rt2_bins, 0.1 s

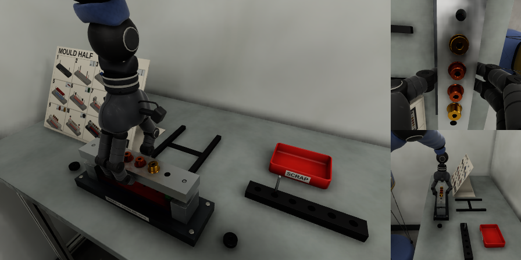R 580 -124 108, -3 1 -100, -100 0 3, 46, tips 0 -34 176, 15 34 178, -15 34 178. Base. Camera 319 -420 435, 74 40 -54, 47 -88 -1

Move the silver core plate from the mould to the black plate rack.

0 128 128 129 128 128 128 206 128 128 128 128 128 128 128 128 128 128 128 128
